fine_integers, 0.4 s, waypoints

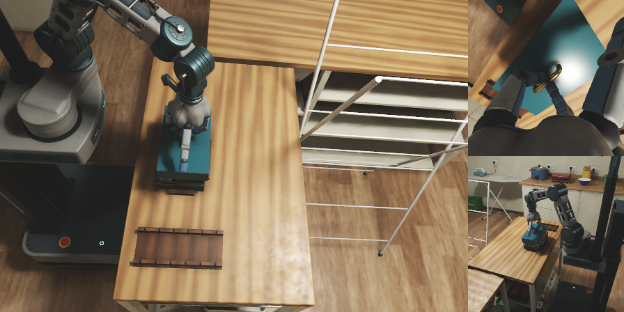R 441 -37 143, -8 -4 -100, 100 -1 -8, 3, tips 0 -12 158, 127 0 135, 0 10 158, -129 0 133. Base. Camera 492 -594 1011, 9 49 -87, 100 0 10
44080,-3659,14261,-22068,-21873,1343,293,0,-1205,15799,12697,0,13516,0,988,15840,-12879,0,13328,0,0,0

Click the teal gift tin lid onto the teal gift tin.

43792,-3888,13122,-22067,-21884,1363,0,0,-737,15578,12721,0,13491,0,-46,15293,-12914,0,13306,-5,0,1
